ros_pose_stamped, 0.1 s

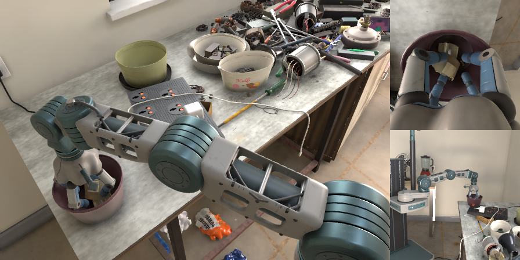R 331 678 72, 3 7 -100, 3 100 7, 54, tips 0 -37 157, 36 0 157, 0 37 157, -37 0 158. Camera -88 326 721, 70 10 -70, 9 -99 -6
pose: {position: {x: 0.3306, y: 0.6785, z: 0.0724}, orientation: {x: 0.016, y: 0.999, z: 0.036, w: 0.012}}
gripper: {position: 0.0542}
thumb: {thumb_x: 0.0000, thumb_y: -0.0366, thumb_z: 0.1574}
index: {index_x: 0.0355, index_y: 0.0000, index_z: 0.1573}
middle: {middle_x: 0.0000, middle_y: 0.0366, middle_z: 0.1575}
ring: {ring_x: -0.0367, ring_y: 0.0000, ring_z: 0.1575}

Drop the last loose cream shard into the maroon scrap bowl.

pose: {position: {x: 0.3307, y: 0.6787, z: 0.0802}, orientation: {x: 0.016, y: 0.999, z: 0.040, w: 0.014}}
gripper: {position: 0.0540}
thumb: {thumb_x: 0.0000, thumb_y: -0.0373, thumb_z: 0.1575}
index: {index_x: 0.0360, index_y: 0.0000, index_z: 0.1574}
middle: {middle_x: 0.0000, middle_y: 0.0367, middle_z: 0.1574}
ring: {ring_x: -0.0368, ring_y: 0.0000, ring_z: 0.1575}
